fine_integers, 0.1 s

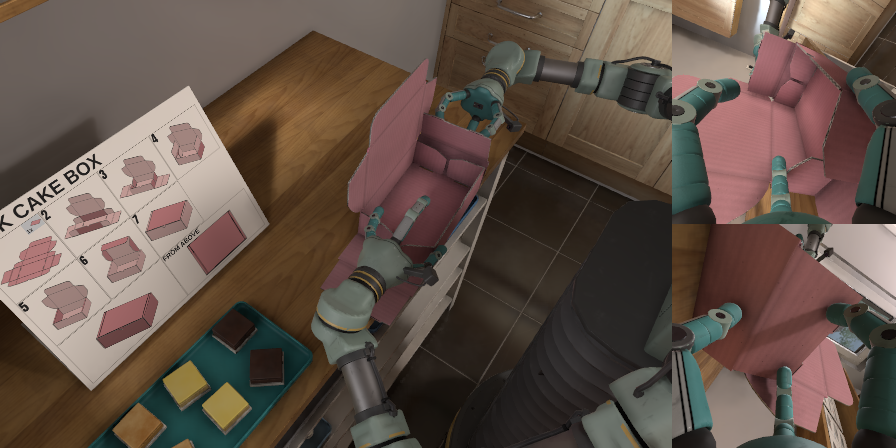R 531 -164 959, -7 99 -13, -1 13 99, 87, tips 0 -52 147, 45 26 147, -44 26 146. L 484 80 955, 6 -100 -6, -80 -1 -60, 118, tips 0 70 149, 46 -27 146, -64 -45 148. Base. Camera 246 633 1686, 37 -50 -78, -80 -61 1
53114,-16446,95884,871,-23260,-20341,8696,0,-5167,14671,4454,2593,14690,-4424,2582,14645,48360,7956,95482,9181,-17078,16627,11792,0,7033,14897,4556,-2662,14637,-6374,-4457,14782,0,0,0

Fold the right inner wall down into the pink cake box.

53028,-14912,96136,907,-24092,-19388,8708,0,-5147,14672,4470,2594,14694,-4424,2610,14653,48519,8004,95063,9315,-16958,16511,12290,0,6923,14922,4581,-2689,14638,-7503,-4210,14449,16,2,-1
